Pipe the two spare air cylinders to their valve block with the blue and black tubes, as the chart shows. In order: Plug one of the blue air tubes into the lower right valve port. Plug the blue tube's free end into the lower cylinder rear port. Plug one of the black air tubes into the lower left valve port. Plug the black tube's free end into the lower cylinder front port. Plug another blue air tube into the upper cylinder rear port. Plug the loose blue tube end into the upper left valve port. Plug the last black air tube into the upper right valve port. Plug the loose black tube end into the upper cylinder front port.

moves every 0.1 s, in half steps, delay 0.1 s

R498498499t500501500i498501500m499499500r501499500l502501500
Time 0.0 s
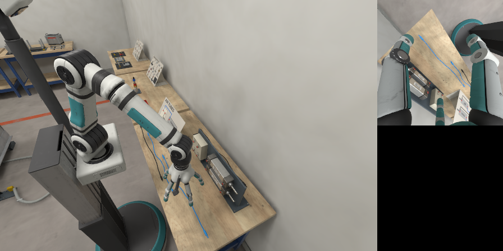C541 R493671351500600500457500590158t500410647i585472647m553573647r447573647l415472647e414551380

Rt500505500i494502501m496495501r504495501l506502501
Rt500527507i481506505m488484505r512484505l519506505
Rt500532507i481506505m488484505r512484505l519506505
Rt500532505i481506504m488483504r512483504l519506504
Rt500532500i481506502m488483502r512483502l519506502
Rt500528498i481506501m488483501r512483501l519506501
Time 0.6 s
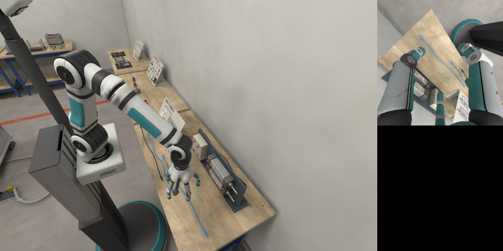C541 R493671351500600500457500590115t500442654i566479652m540556652r460556652l434479652e414551380

Rt500522495i481506499m488484499r512484499l519506499
Rt500515494i481506498m488484498r512484498l519506498
Rt500509495i481506497m488484497r512484497l519506497
Ri482506496m490486497r511484496l517506497
Ri484505496m491487496r511485494l515505497
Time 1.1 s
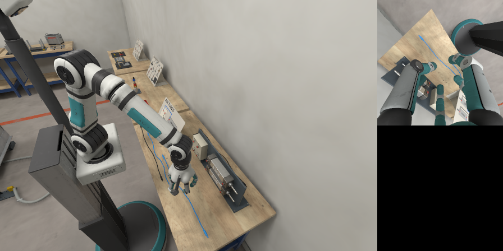C541 R493671351500600500457500590052t500476648i537488651m522531651r478531651l463488651e414551380

Rm493489497r511485493l513504497
Rm495493498r510486492
Rr510486491
Rr509487490
Rr509488489
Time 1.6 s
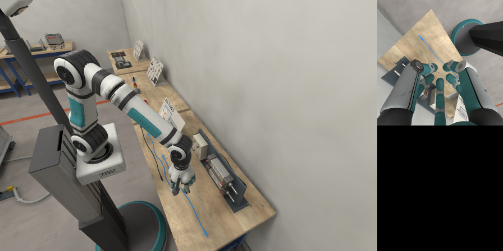C541 R493671351500600500457500590019t500477647i522493647m512517647r495507639l480493647e414551380

R496498499r508488488
Rr508489487
Rr507490487
Rr507491486
R499502504500502500500r506492485
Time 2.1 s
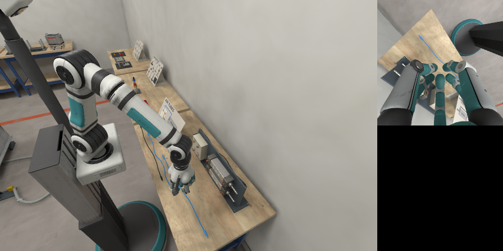C541 R493671351500600500457500590020t500477647i522493647m512516647r506492623l481493647e414551380

R494514519501510502500r505493486
R489528536502520507500r503496488
R485538550503530509500r502498491
R481542557505534510500r501499492
R478546560505536512500r500500493
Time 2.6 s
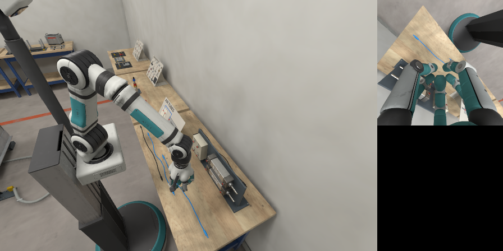C541 R490678359495600502473496596027t500477647i522493647m512516647r513483602l481493647e417552381

R476544560503536511500r499500494
R476544560503536511500r499501494
R476544560503536511500
R474544559503536511500
R474542559501536511500
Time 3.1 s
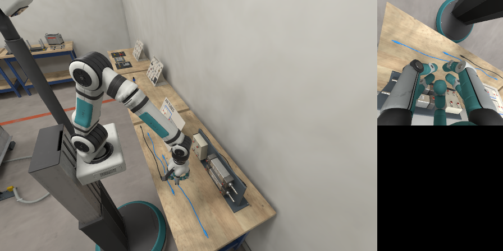C541 R485689374487599507503493600027t500477647i522493647m512516647r512483594l481493647e423554383

R474540559500536513500
R474540559502536513500
R475540557503536511500
R477540558503536511500
R477542558503536511500
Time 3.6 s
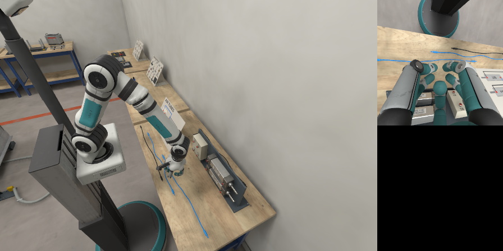C541 R478700390479597514537495593026t500477647i522493647m512516647r512483593l481493647e431558386

R479542558503536511500
R479542558503536511500
R481542559503536511500
R479544558500536513500
R479546558500536513500
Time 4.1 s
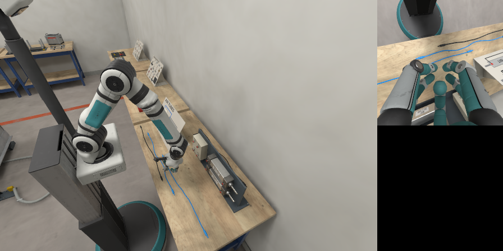C541 R472713408474594524568500573026t500477647i522493647m512516647r512483593l481493647e442565392

R478546560500536513500
R479544558500536513500
R479544558500536513500
R481542557499536512500
R481540557499536512500
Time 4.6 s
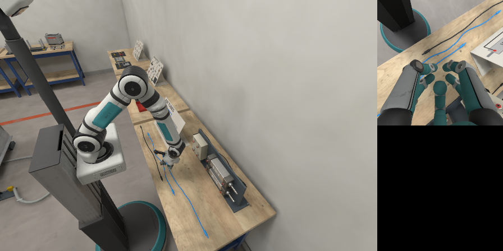C541 R467724423472591531586510549026t500477647i522493647m512516647r512483593l481493647e449572398

R481538557497536512500
R479536556496536513500
R482532555496536513500
R484528554497536512500
R484526554497536512500
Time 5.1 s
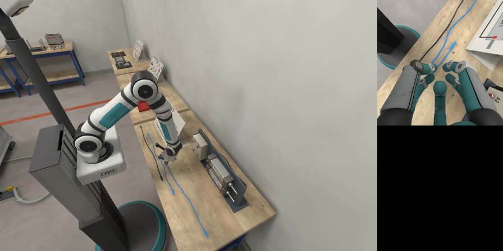C541 R462736440472589537596524514026t500477647i522493647m512516647r512483593l481493647e455582411

R482528553495534511500
R482530553494534513500
R483532551496536513500
R483536549497534512500
R483542545495530509500
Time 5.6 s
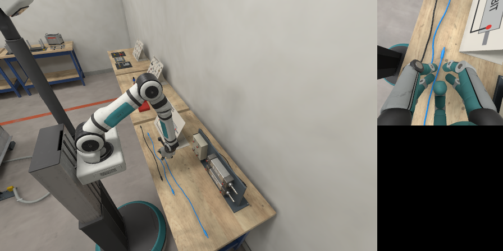C541 R458743454474588540593534485026t500477647i522493647m512516647r512483593l481493647e456588420

R484548539496526507500
R488548526498518506500
R492542514499510502500
R495522503
R498506499
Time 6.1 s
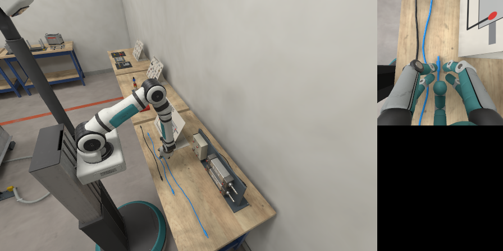C541 R455756463477588542585539466026t500477647i522493647m512516647r512483593l481493647e458600430

hold
hold
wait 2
R501496496
hold
hold
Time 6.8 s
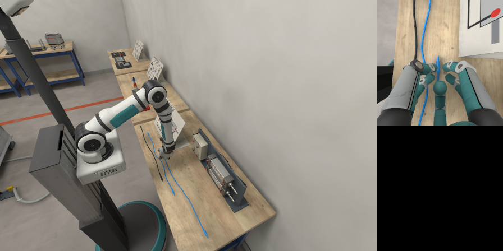C541 R455756463477588542585539465026t500477647i522493647m512516647r512483593l481493647e458600430

R496498499
R488502507501500502500
R480504513501498502500
R485504510
hold
hold
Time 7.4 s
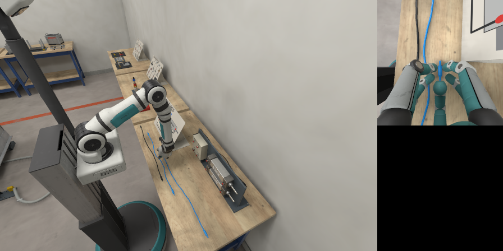C541 R452757466476587542585540466026t500477647i522493647m512516647r512483593l481493647e457601433

hold
hold
hold
R499502498
R499506498
R499508498
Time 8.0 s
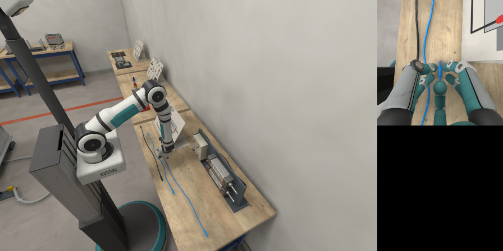C541 R452758466476587543585540466026t500477647i522493647m512516647r512483593l481493647e457602433

R499508498
R499508498
R499506498
R499506498
R499508498
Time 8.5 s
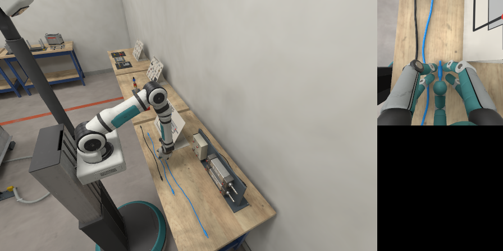C541 R452760466476587543585540466026t500477647i522493647m512516647r512483593l481493647e458605433

R501508498
R501508498
R499508498
R499506498
R499506498
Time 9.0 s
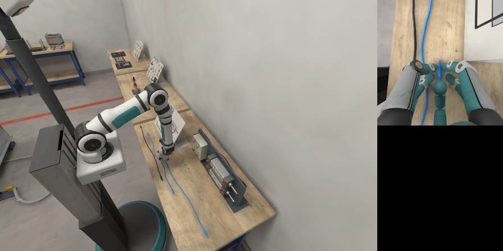C541 R452763466476587543585540466026t500477647i522493647m512516647r512483593l481493647e459607434

R499508498
R499508498
R499508498
R499508498
R499498498
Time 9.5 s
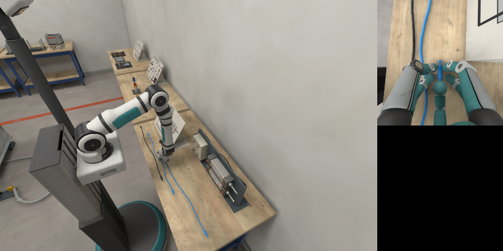C541 R452765466476587543585540466026t500477647i522493647m512516647r512483593l481493647e460609434

Rm499502501l498502500
Rm499503501
Rm500502500
hold
Rm501502500l500499500
hold
Rm501502501
Rm501501501
hold
Rm500500502
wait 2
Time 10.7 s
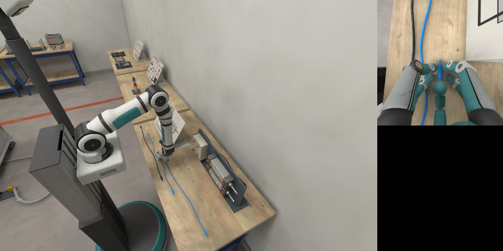C541 R452765466476587543585540466026t500477647i522493647m512516647r512483593l481494646e459609434

R499504498
R499506498m501501500
R496506499m501503499
R496504499m500506499l500501501
Rm500508500l499502502
Rm499509501l497502503
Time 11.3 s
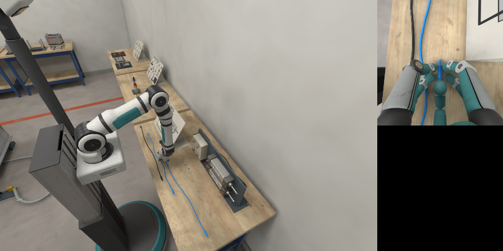C541 R452765466476587543585540466027t500477647i522493647m513517645r512483593l483494646e460609434

Rm498508503l494502503
R499506498m497505503l491502503
R499508498m495501502l489501503
R499510498
Rm502500502l497501500
Rm504502503l497503500
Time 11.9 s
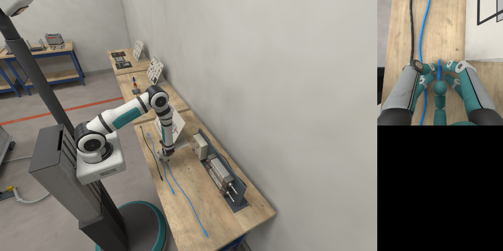C541 R453765466476587543585540466025t500477647i522493647m510515645r512483593l481492646e460609434

Rm506504504l496506501
Rt500506500i494502500m495494500l506508500
Rm491491495l509507498
Rl507506498
Rm496498498l499502500
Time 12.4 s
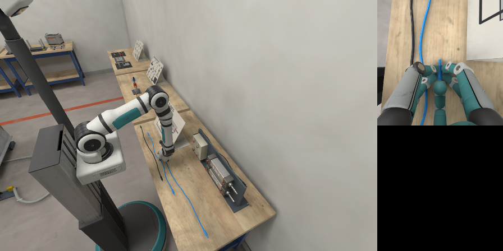C541 R452766466476587543585540466017t500483647i517494647m508507644r512483593l489494644e460610434

R498502499t500501500m496498499l495502502
Rt500502500m495498499l494502503
Rt500504499l494501503
Rt500505498m496498499l493501504
Rt500505497l492500504
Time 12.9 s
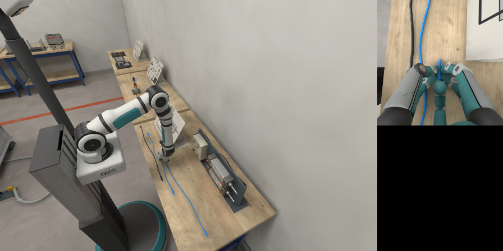C541 R452766466476587543585540466015t500484647i516495647m507507645r512483593l488494645e460610434

Rt500505496m497498499
Rm497498500l491499504
hold
hold
R495502496
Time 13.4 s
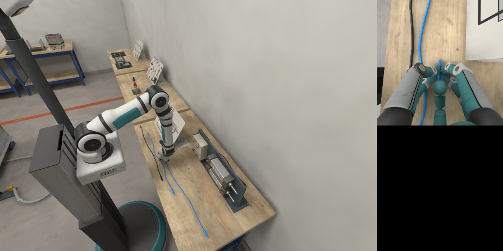C541 R452766466476587543585540466013t500486645i516495647m506507646r512483593l486493645e460610434

R495500496
Rt500496503m497498498l495501502
Rt500492505m496496497l499503501
Rt500490506m495495497l502504500
Rt500492505l503504500
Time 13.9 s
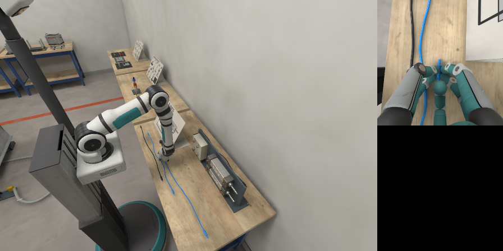C541 R452766466476587543585540466015t500482647i516495647m505506645r512483593l486494646e460609434

Rt500500501m494495497l502504500
R498500499t500504497m492492492l513506493
Rt500506496m491490491l516507489
R498502499
Rm492493493l514507491
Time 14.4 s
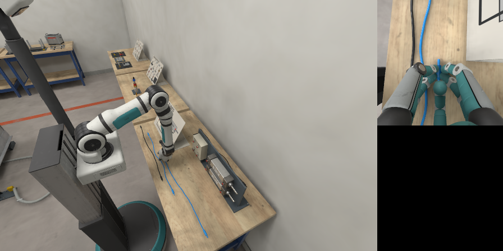C541 R452766466476587542585540466014t500483647i516494647m506504645r512483593l488494646e460610434

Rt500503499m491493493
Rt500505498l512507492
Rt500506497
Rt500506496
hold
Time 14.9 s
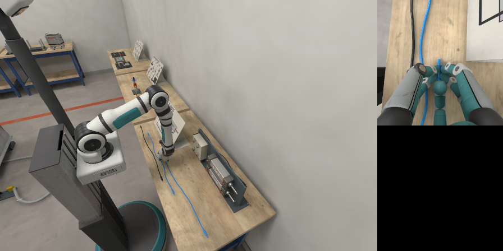C541 R452766466476587543585540466013t500485646i516494647m506504645r512483593l489494645e460610434

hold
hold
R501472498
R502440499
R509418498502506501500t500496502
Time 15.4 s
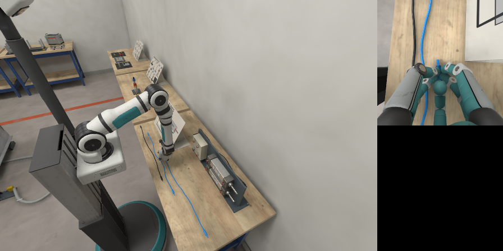C541 R452760466476587543585540466011t500488644i516494647m506504645r512483593l489497644e458604433

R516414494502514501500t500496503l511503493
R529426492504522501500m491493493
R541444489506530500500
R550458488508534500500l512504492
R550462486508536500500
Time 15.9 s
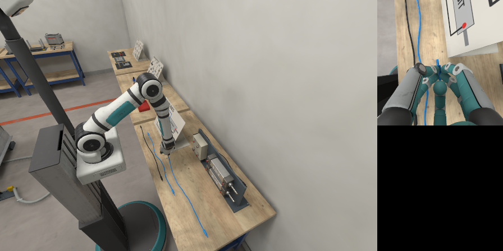C541 R461742464486585551576542450013t500484647i516494647m506504645r512483593l490496644e454589424

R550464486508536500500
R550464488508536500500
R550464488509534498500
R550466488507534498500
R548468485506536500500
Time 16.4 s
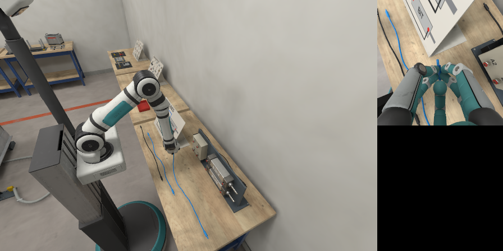C541 R474734462502582558559546433013t500484647i516494647m506504645r512483593l490495644e454584418

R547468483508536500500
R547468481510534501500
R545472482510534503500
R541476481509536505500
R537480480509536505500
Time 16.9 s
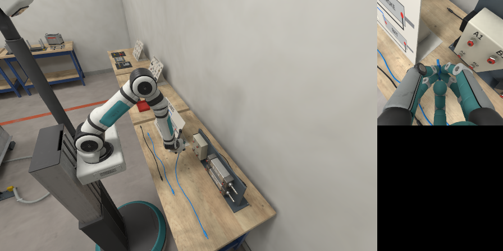C541 R487726458520577560534552422013t500484647i516494647m506504645r512483593l490495644e452579413

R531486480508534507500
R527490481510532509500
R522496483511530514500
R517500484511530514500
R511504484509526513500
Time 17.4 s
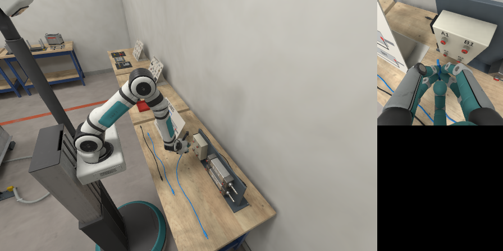C541 R496724453532574559501562421013t500484647i516494647m506504645r512483593l490495644e453578409

R506506487509522513500
R503506490507516512500
R500506494505512510500
hold
R499500498501502502500
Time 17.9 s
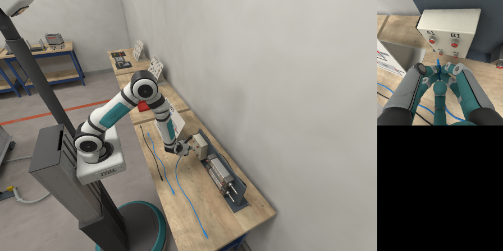C541 R497726451533574558484565426013t500484647i516494647m506504645r512483593l490495644e454580408

hold
hold
R498508493504506507500
R497518491506514514500
R494528486509518519500
